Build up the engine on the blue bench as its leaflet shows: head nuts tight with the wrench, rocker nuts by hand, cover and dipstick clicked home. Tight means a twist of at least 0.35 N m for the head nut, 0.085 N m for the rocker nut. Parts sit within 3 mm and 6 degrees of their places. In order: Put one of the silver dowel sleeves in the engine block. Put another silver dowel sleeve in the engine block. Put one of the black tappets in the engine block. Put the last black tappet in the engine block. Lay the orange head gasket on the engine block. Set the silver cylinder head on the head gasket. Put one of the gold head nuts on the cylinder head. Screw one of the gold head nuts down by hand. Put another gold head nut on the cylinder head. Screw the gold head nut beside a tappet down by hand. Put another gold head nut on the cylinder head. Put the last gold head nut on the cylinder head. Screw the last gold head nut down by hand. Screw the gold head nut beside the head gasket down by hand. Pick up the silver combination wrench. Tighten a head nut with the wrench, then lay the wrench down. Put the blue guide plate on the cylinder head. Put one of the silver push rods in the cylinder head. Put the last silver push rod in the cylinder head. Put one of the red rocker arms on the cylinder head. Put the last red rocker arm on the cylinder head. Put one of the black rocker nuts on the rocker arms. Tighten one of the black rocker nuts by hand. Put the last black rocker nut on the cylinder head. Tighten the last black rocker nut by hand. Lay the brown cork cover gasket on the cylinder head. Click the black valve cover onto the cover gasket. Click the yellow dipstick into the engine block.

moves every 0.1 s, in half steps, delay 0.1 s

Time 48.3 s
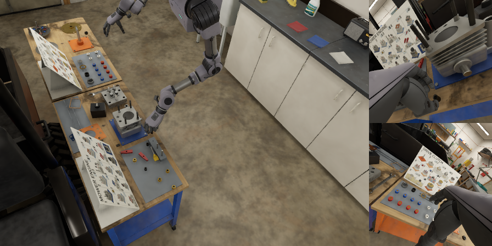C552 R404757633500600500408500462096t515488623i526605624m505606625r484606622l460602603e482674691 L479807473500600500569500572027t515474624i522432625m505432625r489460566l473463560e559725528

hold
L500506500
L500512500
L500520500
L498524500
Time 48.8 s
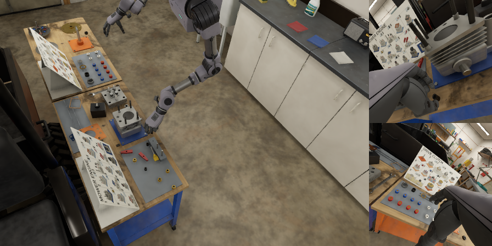C552 R404757633500600500408500462096t515488623i526605624m505606625r484606622l460602603e482674691 L479809473500600501569500572027t515474624i522432625m505432625r489460566l473463560e559726527

L498522502
L498514502
L500506500
L502502500500498500500
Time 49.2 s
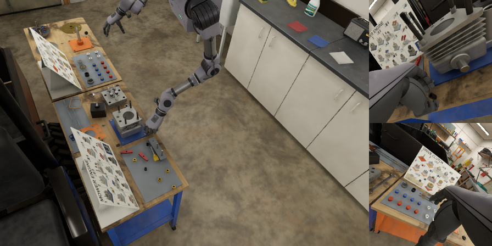C552 R404757633500600500408500462096t515488623i526605624m505606625r484606622l460602603e482674691 L479813473500600500569500572027t515474624i522432625m505432625r489460566l473463560e557726526

L500500500
hold
Li500501500m500501500
Lt500496500i500505500m500505500
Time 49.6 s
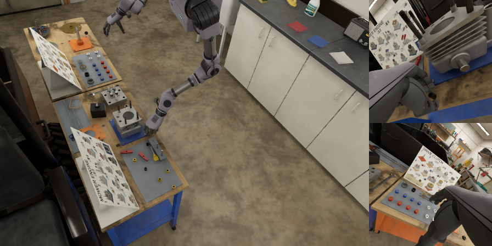C552 R404757633500600500408500462096t515488623i526605624m505606625r484606622l460602603e482674691 L479813473500600500569500573027t515474624i522432625m505432625r489460566l473463560e557726526

hold
Li500505500m500505500
Lt500497500i500505500m500505500
Lt500497500i500505500m500505500
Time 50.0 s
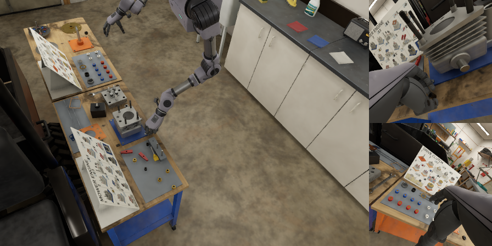C552 R404757633500600500408500462096t515488623i526605624m505606625r484606622l460602603e482674691 L479813473500600500569500573018t515470624i522438625m505437625r489460566l473463560e557726526

Li500505500m500505500
Lt500497500i500505500m500505500
Lt500497500i500505500m500505500
Lt500501501i499505500m500501500
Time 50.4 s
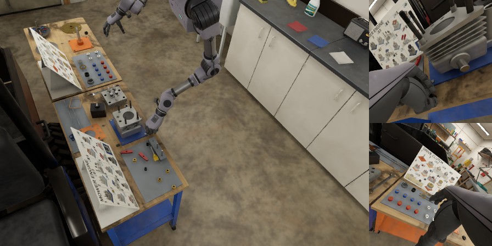C552 R404757633500600500408500462096t515488623i526605624m505606625r484606622l460602603e482674691 L479813473500600500569500573009t515468624i521444625m505443626r489460566l473463560e557726526

Lt500499500i500502500m500502499
Lt501492498i500503499m500504498r500500499l500500499
Lt501485495i500504497m500506497r500500497l500500497
Lt501487496i500504498
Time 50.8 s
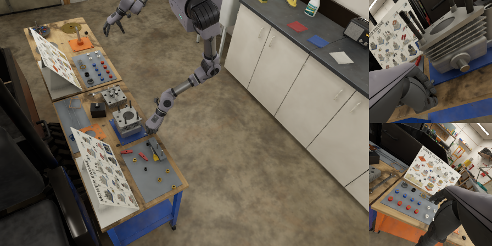C552 R404757633500600500408500462096t515488623i526605624m505606625r484606622l460602603e482674691 L479813473500600500569500573007t515467624i521447625m505444625r489460565l473462559e557726526

Lt501488496i500505498m500508497r500500497
L500496500t500489497r500500497l500500498
L500480500l500500498
L500460500r500500497l500500498
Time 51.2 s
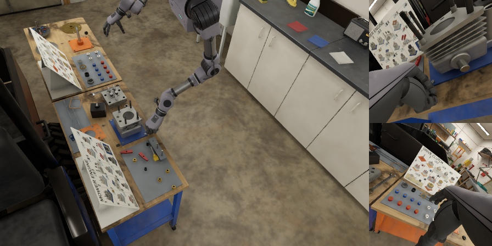C552 R404757633500600500408500462096t515488623i526605624m505606625r484606622l460602603e482674691 L479812473500600500569500572005t515466624i521448625m505444626r489460561l473462556e557726526

L500434500i500504499l500500498
L500414500m500508496r500499497l500499498
L500404500t501488496r500499497l500499498
L500406500500502500500t501486495i500505498m500509495l500499498
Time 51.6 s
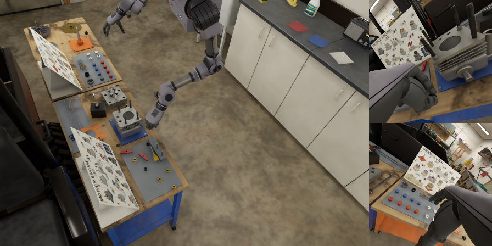C552 R404757633500600500408500462096t515488623i526605624m505606625r484606622l460602603e482674691 L479798473500600500569500573005t515466624i521448625m505444626r488459558l473462553e560724531

L496410499500508500500t501484495i500506498m500510495r500499498
L492420502500516498500l500499499
L486428503500526498500r500499499
L482430504500534500500t500490497i500502499m500508496r500499500l500499499
